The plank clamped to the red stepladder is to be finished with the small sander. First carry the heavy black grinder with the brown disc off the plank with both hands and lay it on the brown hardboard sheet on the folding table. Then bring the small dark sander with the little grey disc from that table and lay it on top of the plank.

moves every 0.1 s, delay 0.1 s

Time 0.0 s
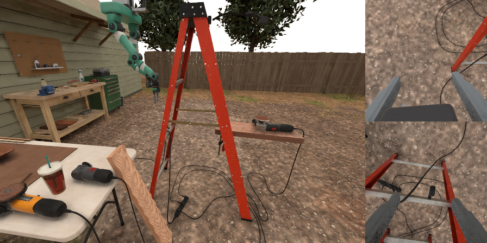C522 R435601621500600500514500599080e393497632 L423600734548588493486500401080e345510745

hold
B500504501
B500513502
B501526505
B501538507
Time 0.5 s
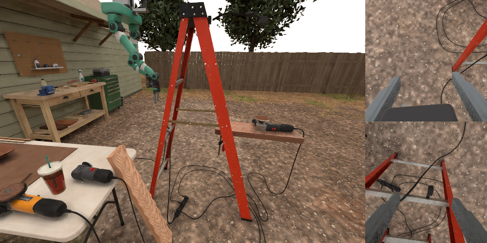C522 R436601625500600500513500599080e394497635 L424600738548588493487500401080e345510747

B501549509
B501557510
B501563512
B501565512
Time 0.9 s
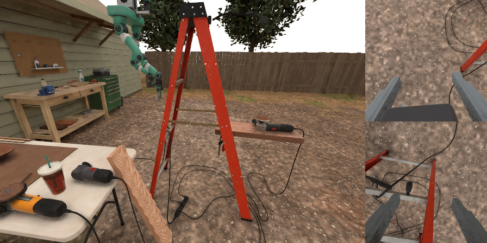C522 R441601649500600500511500599080e398497655 L426600761548588495489500401080e347510766

B501564512
B501560511
B501554510
B501546509
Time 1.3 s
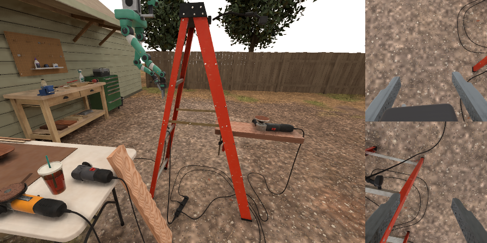C522 R447601678500600500507500600080e404497683 L427600790548588497493500400080e348510793

B501535507
B501523504
B501510502
hold
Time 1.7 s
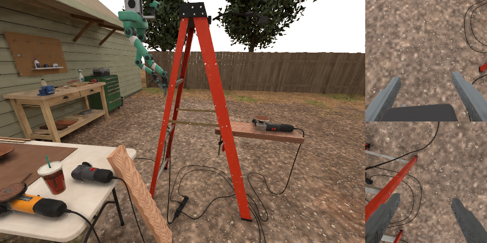C522 R449601694500600500505500600080e407497700 L428600805548588497495500400080e349510808

hold
hold
hold
hold
R506498502501511498500 L510501489500504500480
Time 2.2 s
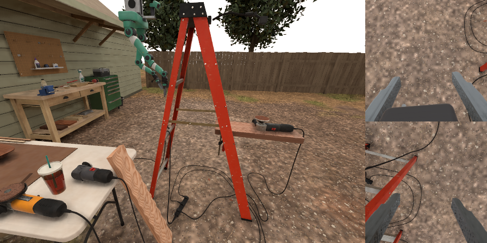C522 R450601693500600500505500600080e407497700 L428600804548588497495500400080e349510809

R513495503503524497500 L522502477500509500500
R521492505505539495500 L534502461500515499500
R527489506507548494500 L542501448500519499500
R529487507509555493500 L543498437500522499500
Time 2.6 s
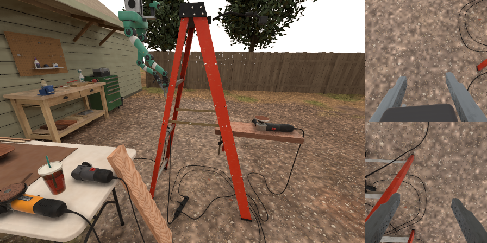C522 R453599694504600503531496595080e408496700 L435601797548587493485500401060e354511809

R531485507511557493500 L541496428499523499500
R531485507513558494500 L535492422499524500500
R531484506514556495500 L529490419499523500500
R530483506515555496500 L523487416499523500500
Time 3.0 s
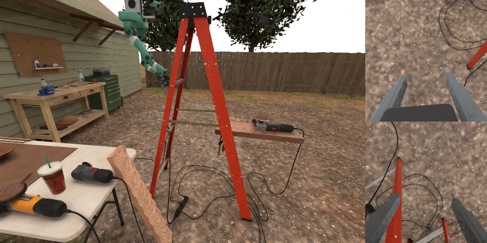C522 R463595697514599508579484559080e407496700 L448599776546587482462501408060e370512807

R529483505516553497500 L516485415499522500500
R527483505517551497500 L509482414499522500500
R527483504517550498500 L503480414499521500500
R526483504518548498500 L496478415499521500500
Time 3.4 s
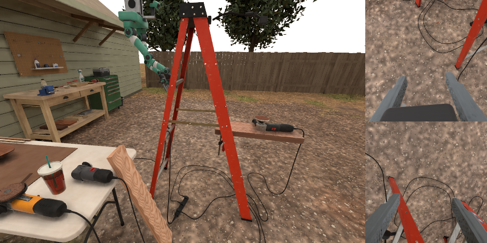C522 R472590698524596514597475503080e408495699 L453595749541587471441501419060e384509797

R526482504519546499500 L490477416498520500500
R525482503520545499500 L484475417498520500500
R524481503520544500500 L479474419499519500500
R523482503520542500500 L474473422499519500500
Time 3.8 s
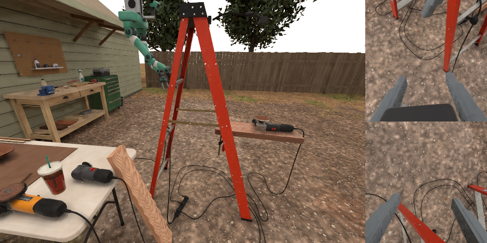C522 R480584700533593518585479451080e409495698 L451588723534586462425500434060e392504785

R522482503519539500500 L470473427499518500500
R519484502518534500500 L469475436499516500500
R516486502516528501500 L472478447499513500500
R510490501511519501500 L480485465499509500500
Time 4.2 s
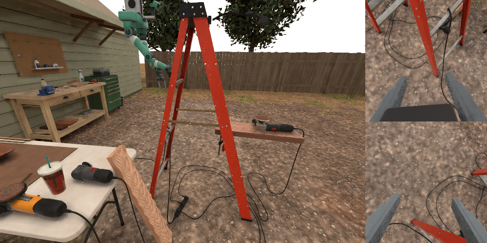C522 R487579700541589521557493418080e409494698 L442580701527586456414500448060e394497772

hold
hold
hold
R501500500
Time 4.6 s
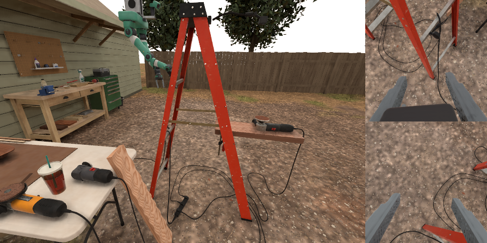C522 R488577701543588522546500411080e409494698 L438577694524585454411500454060e394494767

hold
hold
hold
hold
B503499500
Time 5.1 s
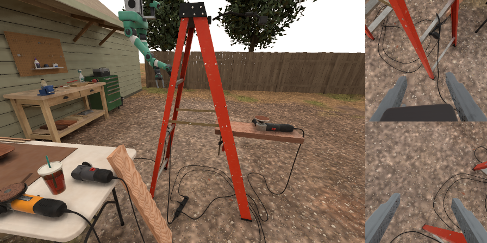C522 R489577701543587523546500411080e410494698 L438577694524585454411500454060e394494767

B508499499
B514499499
B520500498
B526499498
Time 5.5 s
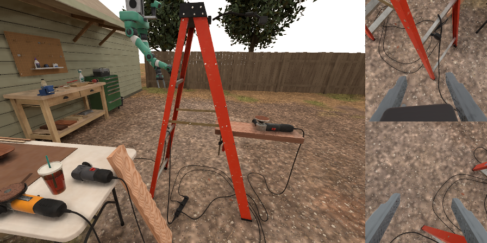C522 R492577700543587522546500411080e413494697 L442577694524585454411500454060e397494767

B532499498
B537498497
B542498497
B547498496
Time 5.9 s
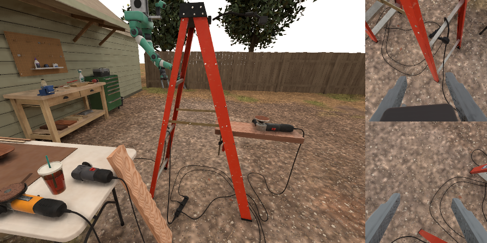C522 R506577697543587522545500411080e425494696 L456577692524585454411500455060e410494765

B551498496
B555498496
B559497495
B563497495
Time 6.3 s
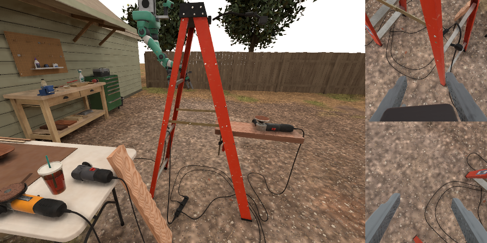C522 R531577693544587522544500410080e452494692 L481577688523585453410500456060e438494762

B566497495
B569497495
B571497494
B573497494
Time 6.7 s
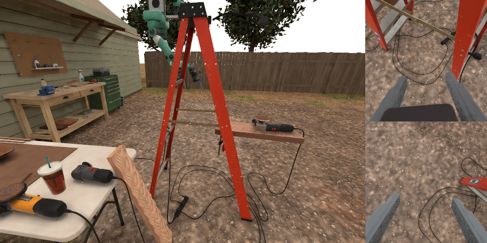C522 R555577688544587521543500410080e473494689 L505577684522585453410500457060e459494759

B574497494
B575497494
B575497494
B575497494
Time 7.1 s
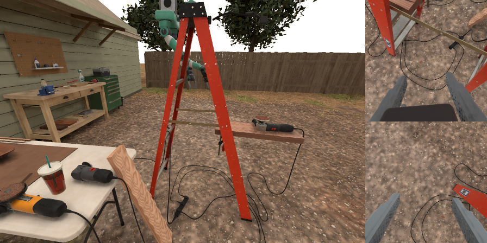C522 R586577682544587520541500409080e503494684 L535577678522585453409500459060e491494754

B574496494
B573496495
B572497495
B570497495
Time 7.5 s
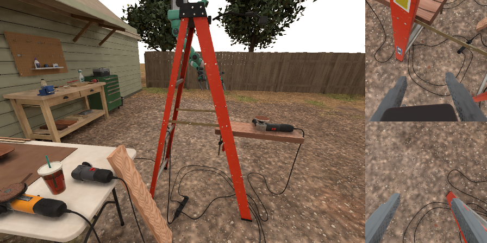C522 R620577674545587519540500408080e541494677 L569577671521585452408500460060e530494747

B568497494
B565497495
B562498495
B558498495
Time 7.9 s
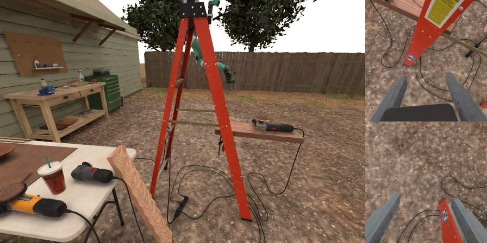C522 R643577668545587519538500408080e561494672 L593577666520585452408500462060e552494743

B554497496
B549497496
B545498496
B540499497
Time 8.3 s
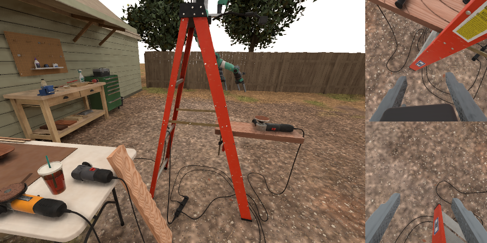C522 R665577662545587518537500407080e584494667 L614577661519585452407500463060e575494738

B535499498
L499500500 B529499498
B524499498
B518499498
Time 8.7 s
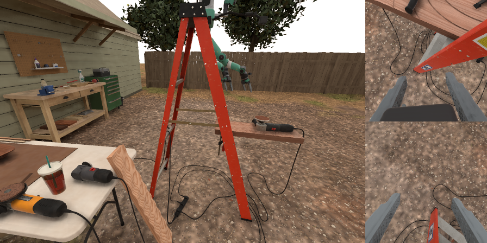C522 R678577658545587518537500407080e598494664 L628577658519585452407500464060e590494735

B512499499
B506500500
B504499498
B509497494
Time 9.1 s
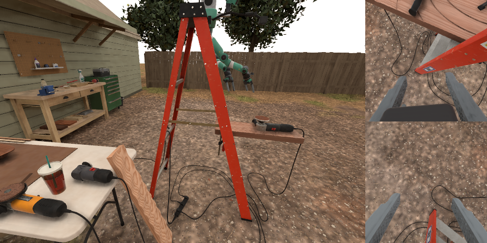C522 R682577657545587518536500407080e604494663 L632577656519585452407500464060e596494734

B518495488
B528492482
B536489476
B544486471
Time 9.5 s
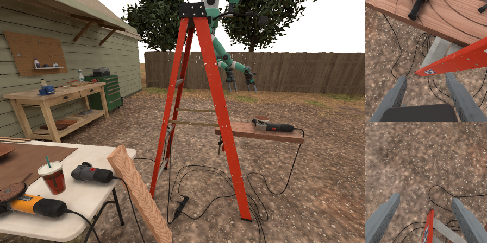C522 R687577649546587516532500405080e608494659 L637577650517585451405500468060e602494730

B550483466
B556481462
B560480459
B564479457
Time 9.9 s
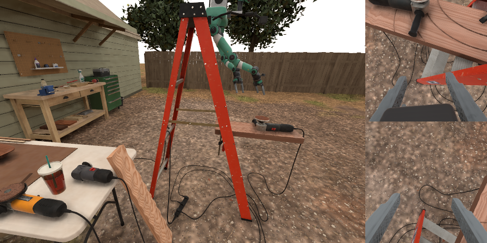C522 R699577625547587511522500403080e620494644 L648577631512585449403500478060e621494716

B566477455
B567477455
B566477455
B564478456
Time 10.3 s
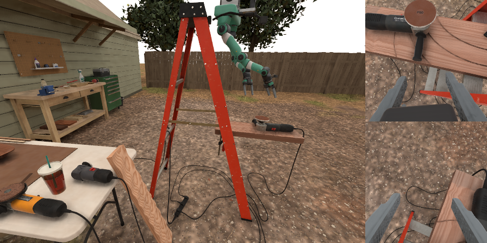C522 R710577593548587505509500400080e634494623 L661577606505585448400500491060e645494694

B561479458
B557481461
B552483465
B546485469
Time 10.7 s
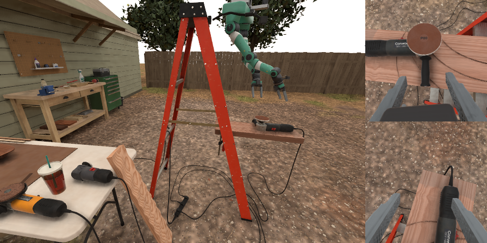C522 R716577563549587499497500400080e645494602 L669577582499585448400500503060e664494670

B539487474
B531490479
B520492485
B508494491
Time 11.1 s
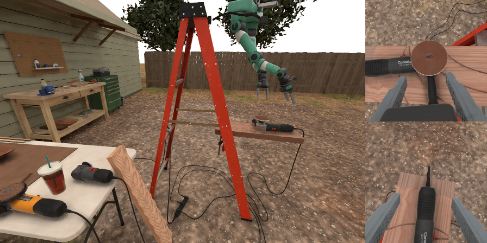C522 R718577545548587495490500401080e650494587 L673577567495585448401500510060e675494654

hold
hold
hold
hold
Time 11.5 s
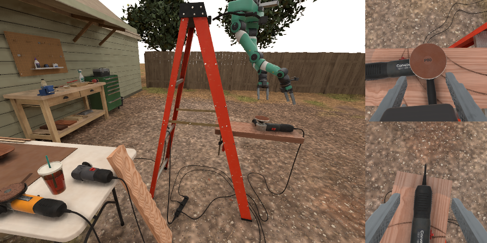C522 R717577543548587495489500401080e650494584 L671577566494585448401500511060e676494651

hold
R500502500e500502500 L500502500e500502500
R500508500e500508500 L500508500e500508500
R500516500e500516500 L500516500e500516500
R500525500e501522499 L500525500e500522498
R500532500e504523496 L500532500e500522494
